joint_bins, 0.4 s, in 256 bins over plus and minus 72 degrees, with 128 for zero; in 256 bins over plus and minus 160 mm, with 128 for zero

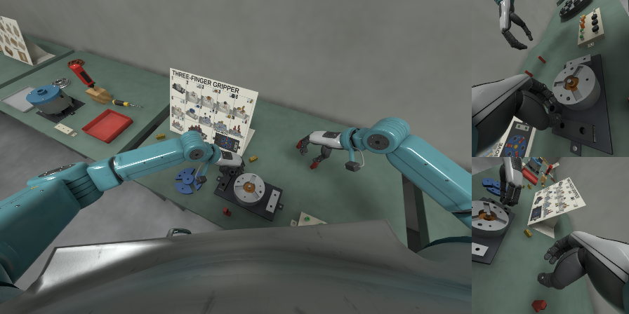R joints 0 59 -9 122 59 -60 -3, 380 -297 172, 0 -1 -100, 82 58 0, 30, tips 15 24 124, 24 69 126, 7 69 125. L joints 50 26 -79 98 59 -50 -11, 371 -11 95, 0 0 -100, -20 98 0, 22, tips 15 -29 124, 24 -66 125, 7 -65 125. Torso joints 459. Base. Camera 96 -5 651, 53 -4 -85, -8 -100 0

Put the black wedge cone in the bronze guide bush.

128 128 128 128 128 128 128 82 128 128 128 128 128 128 128 128 128 129 114 123 129 126 122 126 17 129 129 128 128 128 128 127 128 128 128 128 128 128
